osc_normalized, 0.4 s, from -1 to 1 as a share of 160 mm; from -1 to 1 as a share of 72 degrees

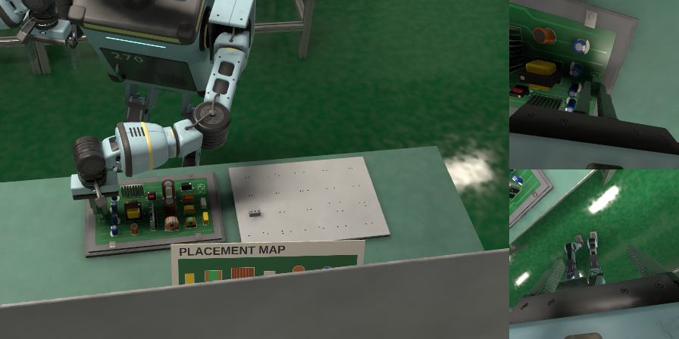R 299 -179 1134, 0 0 -100, 0 -100 0, 110. L 578 16 902, 1 0 -100, 35 -94 0, 13. Base. Camera 1500 529 2267, -64 -8 -76, -19 98 6

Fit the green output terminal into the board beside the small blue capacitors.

[0.000, 0.000, 0.000, 0.000, 0.000, 0.000, -1.00, 0.000, 0.003, -0.078, 0.000, 0.003, 0.000, 1.00, 0.000, 0.000, 0.000]
